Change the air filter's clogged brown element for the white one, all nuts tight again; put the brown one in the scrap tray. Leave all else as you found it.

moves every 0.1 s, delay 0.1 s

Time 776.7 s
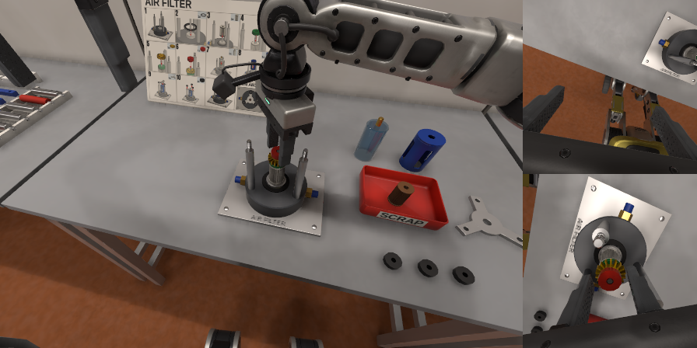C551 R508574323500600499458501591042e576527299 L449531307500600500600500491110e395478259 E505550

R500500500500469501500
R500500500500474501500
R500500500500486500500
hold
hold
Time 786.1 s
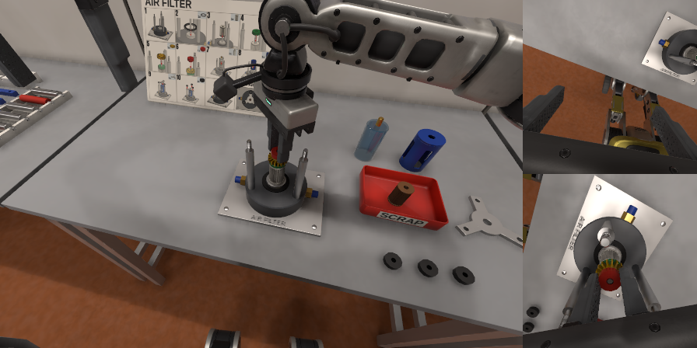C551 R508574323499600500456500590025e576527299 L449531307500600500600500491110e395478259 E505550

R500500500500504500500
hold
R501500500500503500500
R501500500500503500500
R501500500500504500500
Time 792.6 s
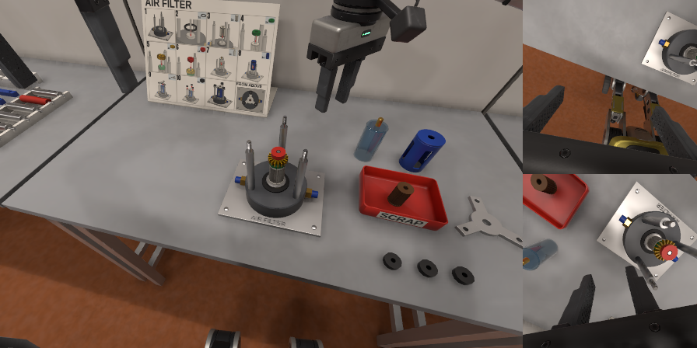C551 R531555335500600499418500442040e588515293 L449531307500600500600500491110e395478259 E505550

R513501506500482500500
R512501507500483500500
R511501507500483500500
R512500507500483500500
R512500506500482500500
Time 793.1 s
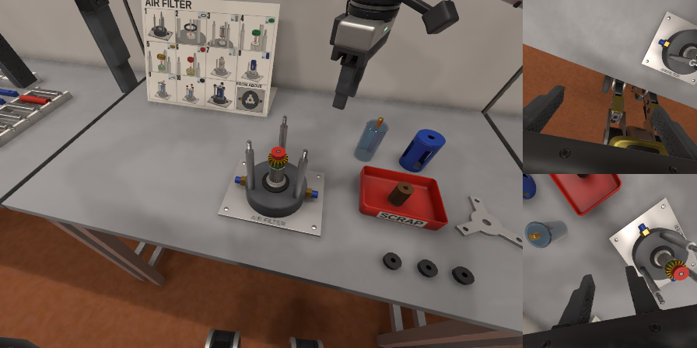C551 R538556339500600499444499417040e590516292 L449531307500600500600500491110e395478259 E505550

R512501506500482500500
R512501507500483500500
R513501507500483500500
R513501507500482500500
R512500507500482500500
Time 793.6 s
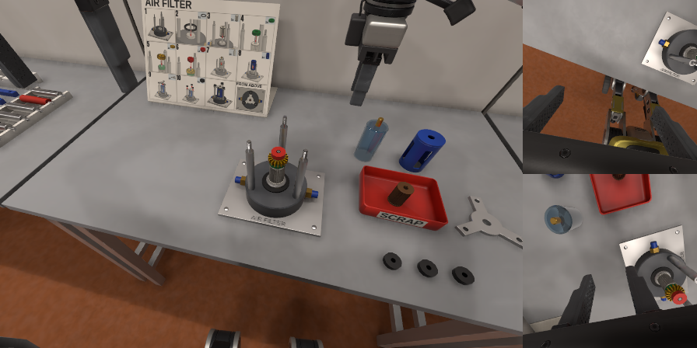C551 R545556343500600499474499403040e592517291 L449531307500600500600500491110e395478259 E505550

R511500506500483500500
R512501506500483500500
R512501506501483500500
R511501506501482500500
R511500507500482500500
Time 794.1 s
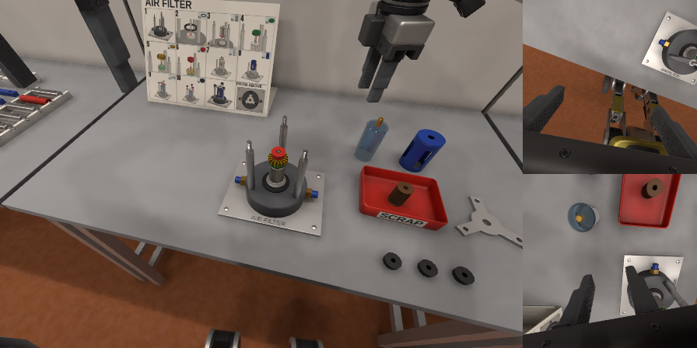C551 R551556346500600499503499400040e594518291 L449531307500600500600500491110e395478259 E505550

R511500507500483500500
R512501506500483500500
R512501506500483500500
R512502507500482500500
R512503507500482500500
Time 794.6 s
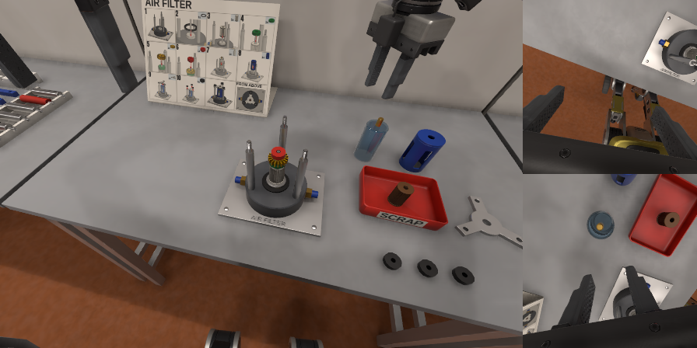C551 R558556350500600500538500408040e595518290 L449531307500600500600500491110e395478259 E505550

R512504506500483500500
R512506505500483500500
R511508505500483500500
R510509505500482500500
R508509505500482500500
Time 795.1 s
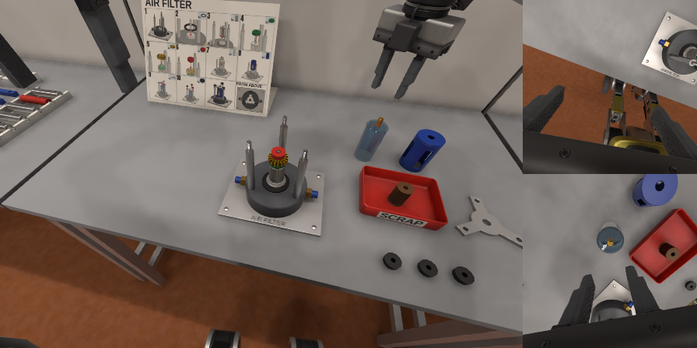C551 R564559353500600500566500425040e595520290 L449531307500600500600500491110e395478259 E505550

R507510504500483500500
R506511503501483500500
R506512503501483500500
R505513503500483500500
R503513503500483500500
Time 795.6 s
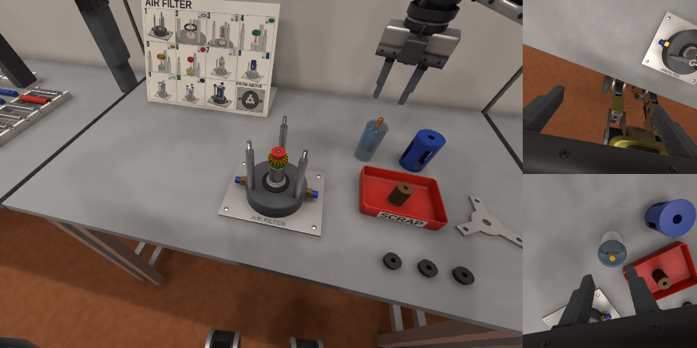C551 R568565355500600500587500450040e596522290 L449531307500600500600500491110e395478259 E505550

R501513502500483500500
R502513500500486500500
R502513500500489500500
R501511500
R500508500
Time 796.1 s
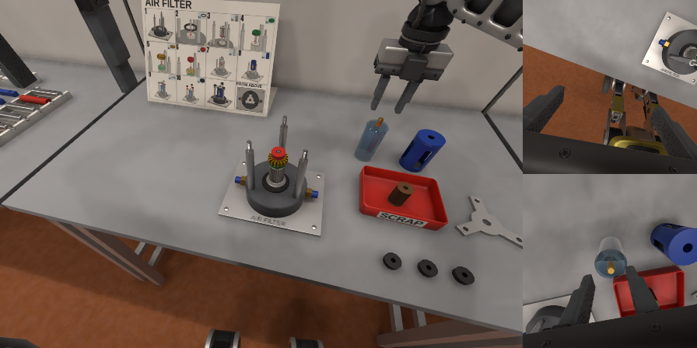C551 R569572356500600500597500476040e597526290 L449531307500600500600500491110e395478259 E505550

R500504500
hold
hold
R500501500500500500524
R499503499
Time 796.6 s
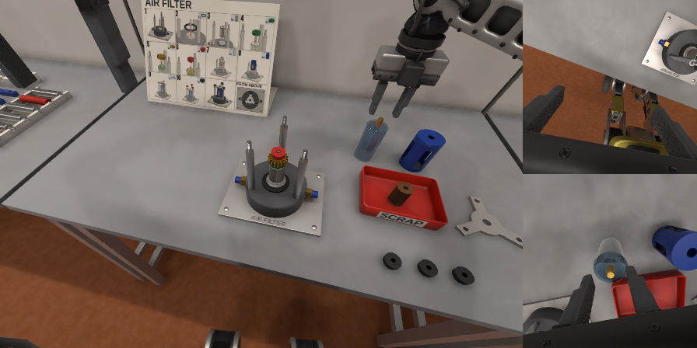C551 R569574356500600500597500477040e597527290 L449531307500600500600500491110e395478259 E505550

R499505499
R500507499
R500508499
R499508499
R500510499
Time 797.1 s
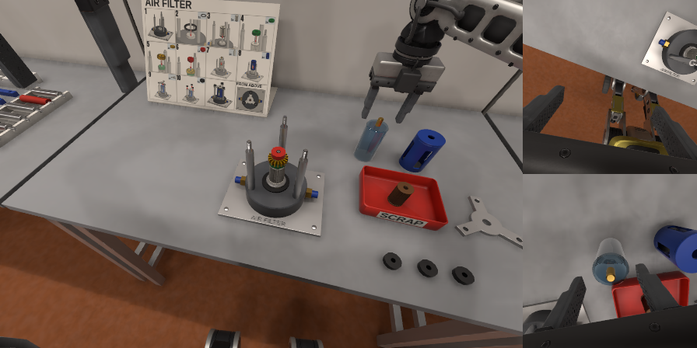C551 R569577355500600500597500477064e597528289 L449531307500600500600500491110e395478259 E505550

R501512499
R501513498
R500512498
R500512499
R500512500
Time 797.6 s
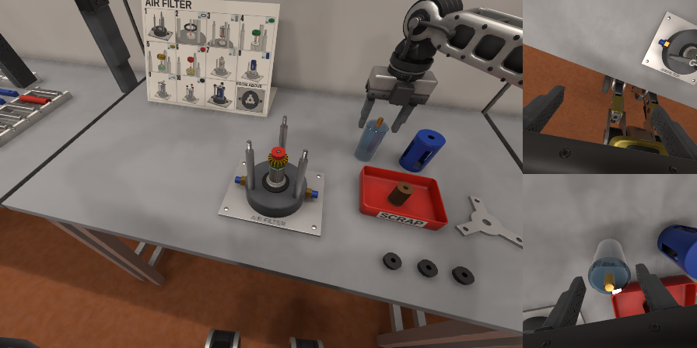C551 R569583355500600500597500477064e598531289 L449531307500600500600500491110e395478259 E505550

R501511500
R501509500
R500508500
R499507500
R499506500
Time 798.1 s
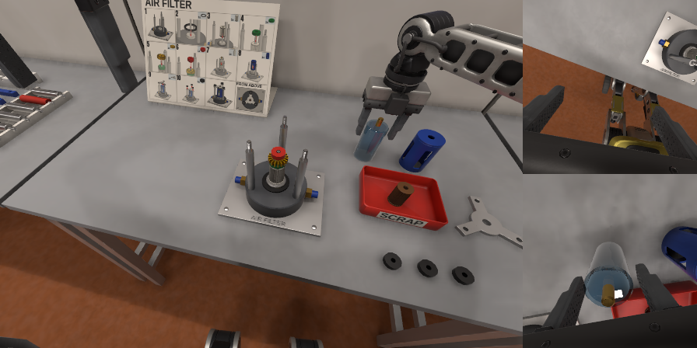C551 R569589354500600500597500477064e598533289 L449531307500600500600500491110e395478259 E505550

R500505501
hold
R500501500
hold
hold
R500500500500500500466
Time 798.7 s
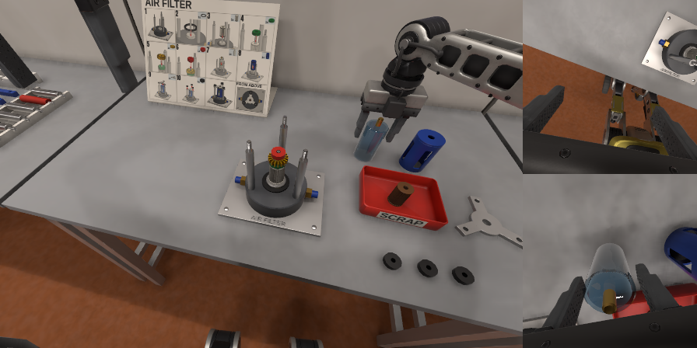C551 R569591355500600500597500477064e598534289 L449531307500600500600500491110e395478259 E505550

hold
hold
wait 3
R500497500
R500492500
R500488501
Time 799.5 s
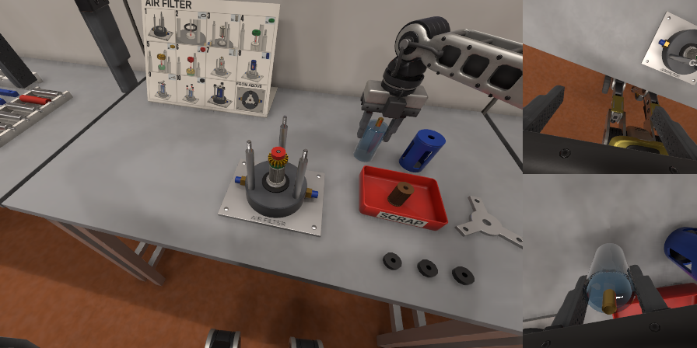C551 R569591355500600500597500477051e598534289 L449531307500600500600500491110e395478259 E505550

R500487501
R499485500
R499482499
R500479499
R501476499
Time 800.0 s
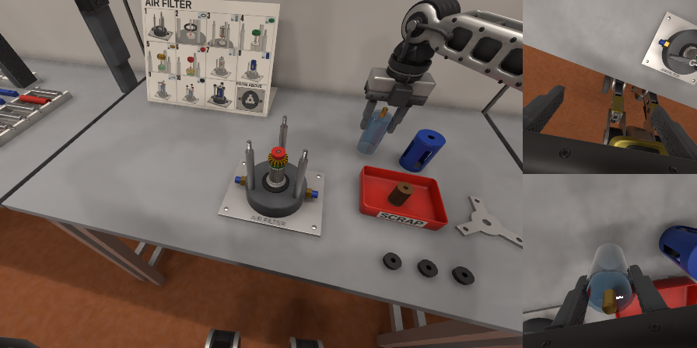C551 R569584355500600500597500477051e598531289 L449531307500600500600500491110e395478259 E505550

R501472499
R500468501
R499466502
R498466502
R497466500
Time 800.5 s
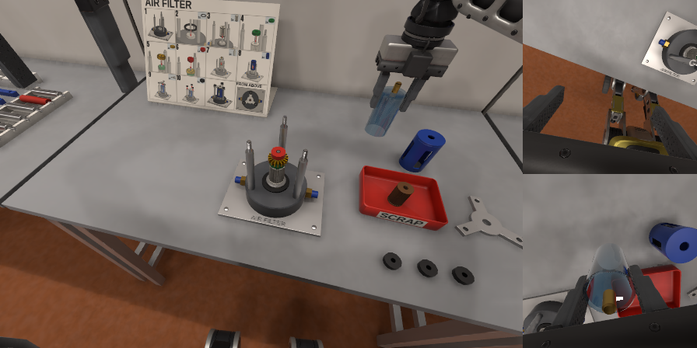C551 R569569355500600500597500477051e597524289 L449531307500600500600500491110e395478259 E505550

R496466497
R493466495
R489468493e494481499
R484471491e495478498
R480475489e495476496
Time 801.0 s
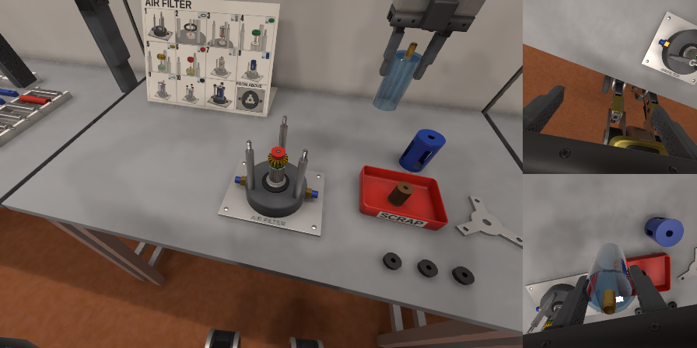C551 R566549353500600500597500477051e594515290 L449531307500600500600500491110e395478259 E505550

R476480487
R474486485e496486497
R472490484
R471494484e494486498
R470497485
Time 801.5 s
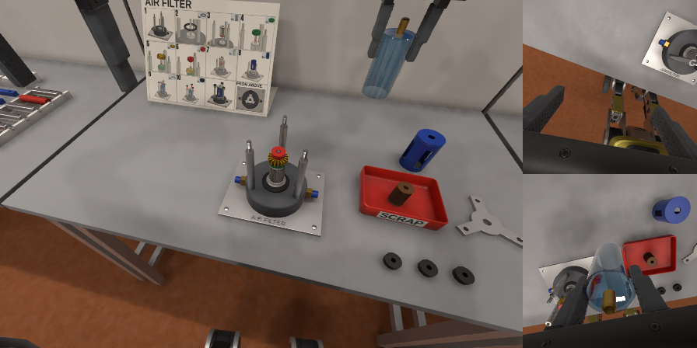C551 R553540346500600500597500477051e592505288 L449531307500600500600500491110e395478259 E505550

R469498486
R468500486
R468501485
R468500485
R470500485
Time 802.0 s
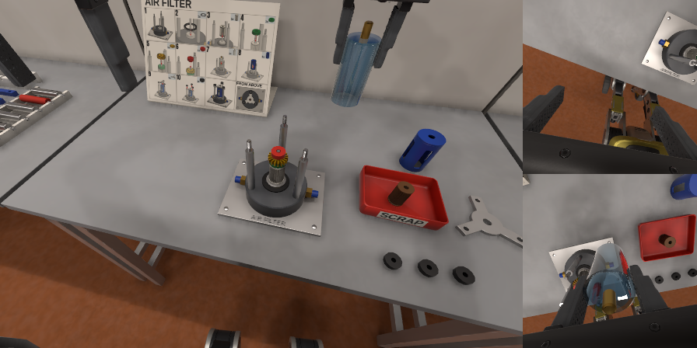C551 R536539338500600500597500477051e587502290 L449531307500600500600500491110e395478259 E505550

R471500485
R471499485e486493503
R471499485
R470500485
R472502485
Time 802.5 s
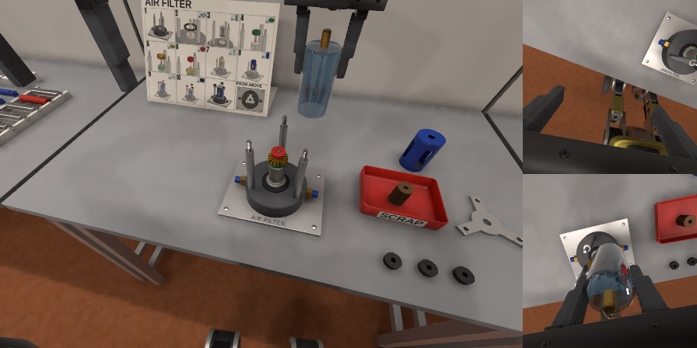C551 R520539330500600500597500477051e579499292 L449531307500600500600500491110e395478259 E505550

R475504486
R482511490
R489517494
R496519498
R498518499
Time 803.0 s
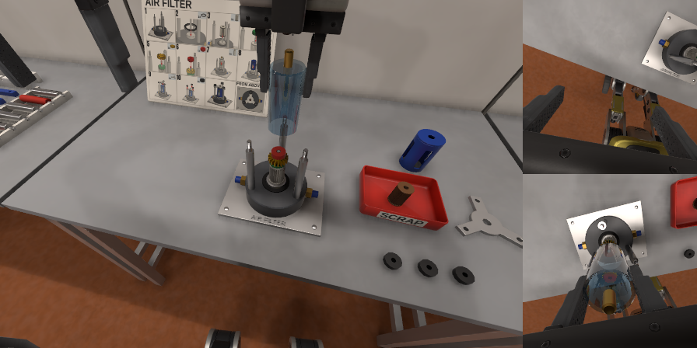C551 R509543324500600500597500477051e574500294 L449531307500600500600500491110e395478259 E505550

R500515500
R501513500
R501509500
R500507500
R500506500
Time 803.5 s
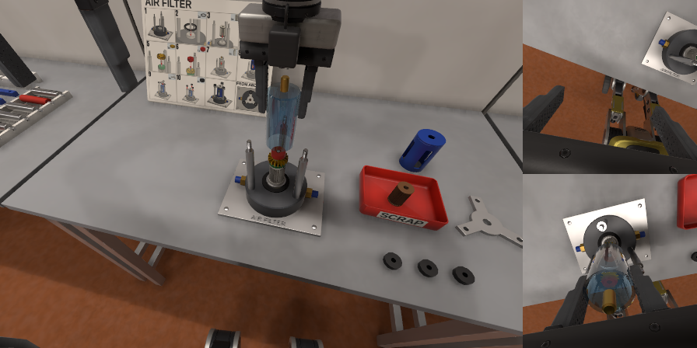C551 R508551323500600500597500477051e574503295 L449531307500600500600500491110e395478259 E505550

R500506500
R500505500
R499505500
hold
R500501500
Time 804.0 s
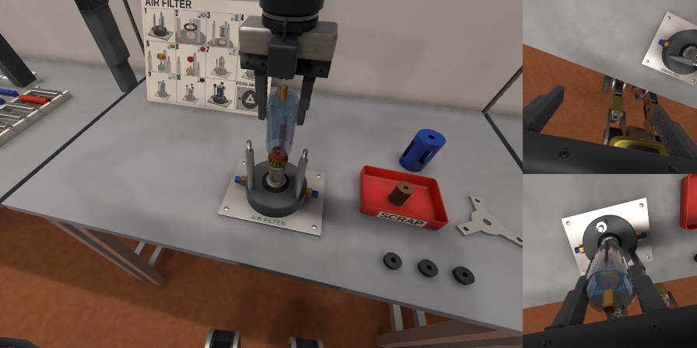C551 R508554323500600500597500477051e575505296 L449531307500600500600500491110e395478259 E505550

hold
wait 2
R500501500
R500502500
R500502500
R500502500
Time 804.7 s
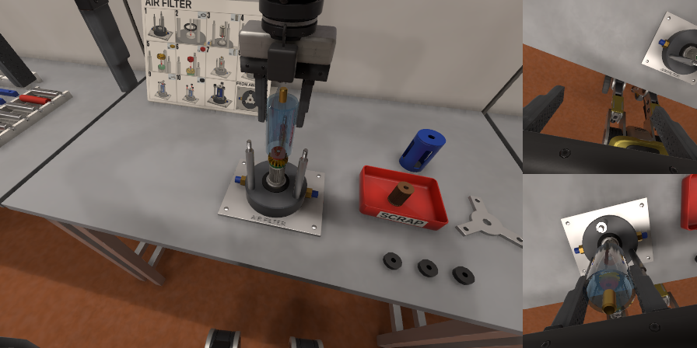C551 R508555323500600500597500477051e575505296 L449531307500600500600500491110e395478259 E505550

R500503500
R500504500
R500505500
R500505500e500499499
R500505500
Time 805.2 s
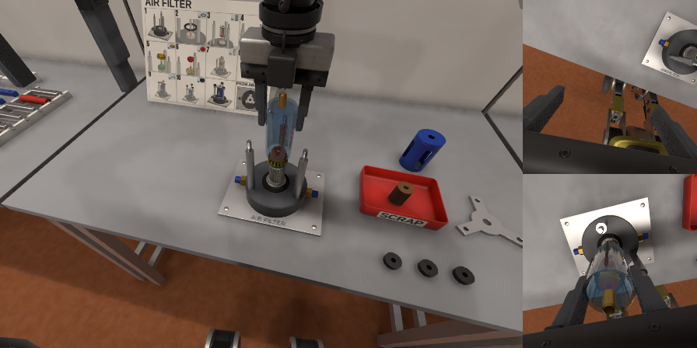C551 R508557323500600500597500477051e575506296 L449531307500600500600500491110e395478259 E505550

R500505499
R500505500
R500505500
R499506500
R499506499
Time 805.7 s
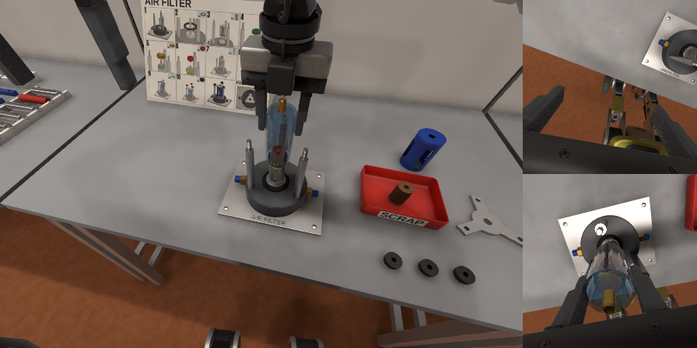C550 R511560325500600500597500478051e577506298 L452530309500600500600500492110e398478261 E505550

R499506500
R500506501
R500505501
R500505500
R500505500
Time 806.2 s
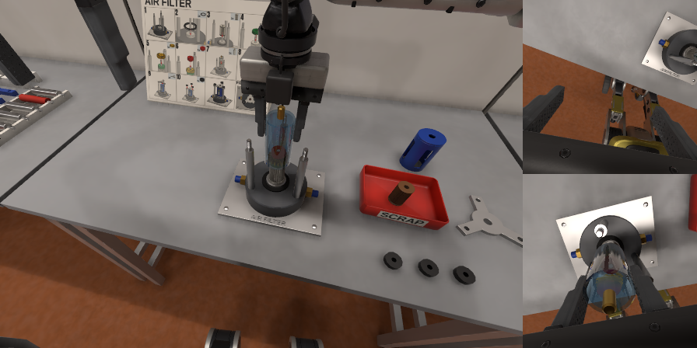C550 R510563326500600500597500478051e577508299 L452530309500600500600500492110e398478261 E505550

R501505500
R501506499
R500506499
R500506499
R500505500
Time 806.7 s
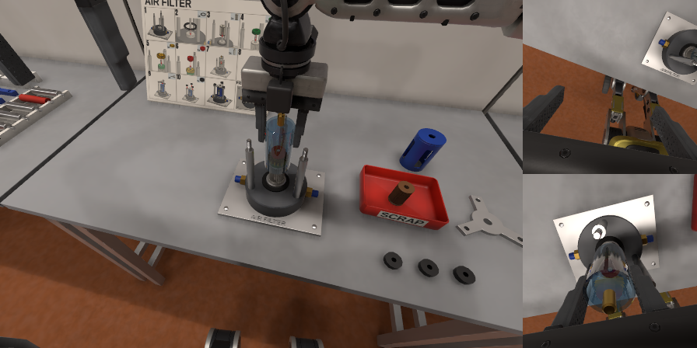C550 R510566325500600500597500477051e578509299 L452530309500600500600500492110e398478261 E505550

R500505500
R500505500
R500506500
R500506500
R500506500
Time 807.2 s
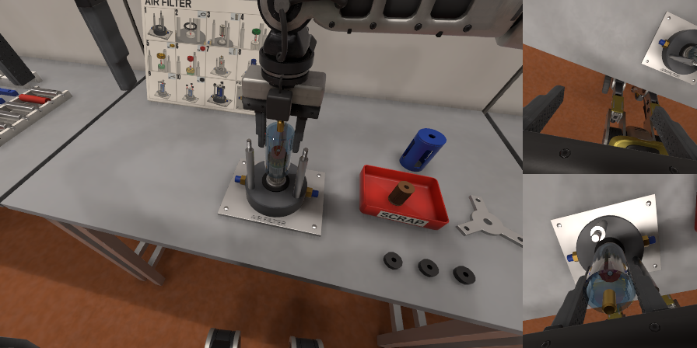C550 R511569325500600500597500478051e578511299 L452530309500600500600500492110e398478261 E505550

R500505499
R500505499
R500506500
R500506501
R500506500
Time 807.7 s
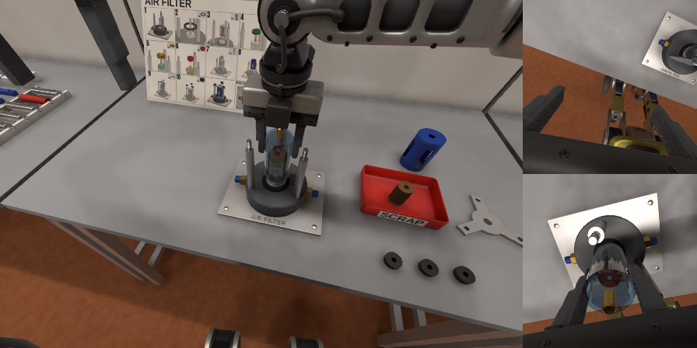C550 R511573325500600500597500477051e578512300 L452530309500600500600500492110e398478261 E505550

R500505500
R500505500
R500505500
R500505500
R500504500
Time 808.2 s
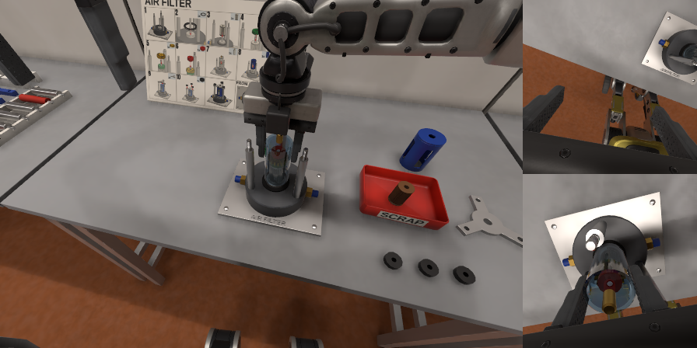C550 R511576325500600500597500477051e578514300 L452530309500600500600500492110e398478261 E505550

R500504499
R500503499
R501503500
R501503500
R500503499
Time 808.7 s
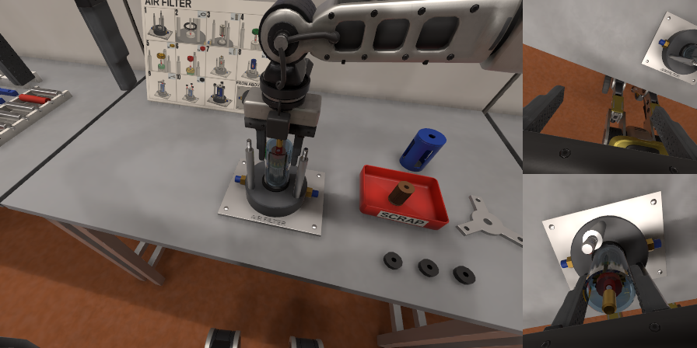C550 R511577325500600500597500478051e578515300 L452530309500600500600500492110e398478261 E505550

R500503500
R500500500
hold
hold
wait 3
R500500500500500500522
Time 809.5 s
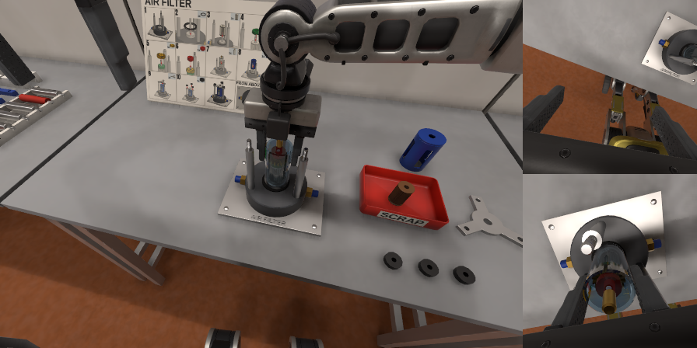C550 R511577325500600500597500478051e578515300 L452530309500600500600500492110e398478261 E505550

hold
hold
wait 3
R500497500
R500493500
R500487501
